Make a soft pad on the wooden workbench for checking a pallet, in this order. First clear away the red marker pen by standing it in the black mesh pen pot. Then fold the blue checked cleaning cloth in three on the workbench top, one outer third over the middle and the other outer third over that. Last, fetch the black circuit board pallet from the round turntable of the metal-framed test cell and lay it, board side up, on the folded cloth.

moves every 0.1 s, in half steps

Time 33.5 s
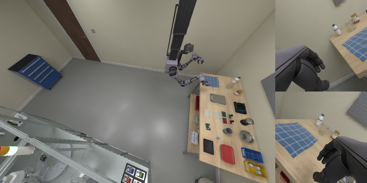C558 R741839471514599507599486494029t515524625i522569625m505569625r489541566l473537559e664854495 L763833591529595491408531526029t515475625i522431625m505432625r487430622l467431609e684862600

hold
hold
hold
R510508509501498502500 L506512481501504504500
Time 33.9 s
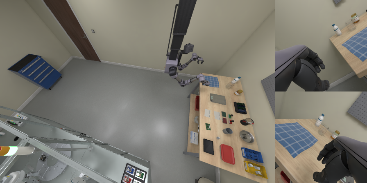C558 R741839471514599507599486494029t515524625i522569625m505569625r489541566l473537559e664854495 L762833591529595491408531526029t515475625i522431625m505432625r487430622l467431609e684862600

R518520521499496504500 L514524463501510508500
R529528528499494504500 L522534443501514510500
R536534536499492504500 L528542430503516514500
R540540541500490506500 L529548420504518516500
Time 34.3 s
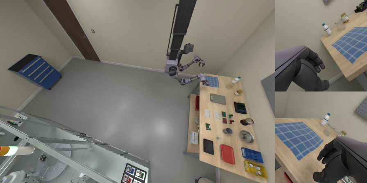C558 R747844477510599508599490498029t515524625i522569625m505569625r489541566l473537559e667853501 L766840580521597491409523535029t515475625i522431625m505432625r487430622l467431609e684860591

R545546548501490508500 L532550416504520516500
R547546549501490508500 L532552416504520516500
R547546549500490506500 L532552416504520516500
R545546548500490506500 L531552415502520516500
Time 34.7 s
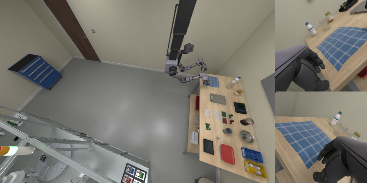C558 R758856489503600509600497507029t515524625i522569625m505569625r489541566l473537559e670850509 L774853559505600492414508550029t515475625i522431625m505432625r487430622l467431609e686854582

R542546545500490506500 L530552417501520515500
R531548533499492504500 L527554429502518512500
R518546521499496503500 L520554444501514510500
R507540508500498500500 L510550469
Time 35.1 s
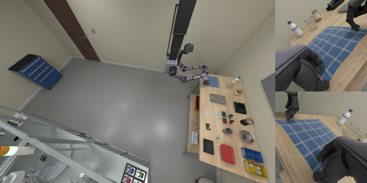C558 R763864495499600508599500512029t515525625i522569625m505569625r489541566l473537559e672848513 L778863546495600493420500560029t515475625i522431625m505432625r487430622l467431609e690848577

R501532502 L503544490
R497518499 L500524500
hold
hold
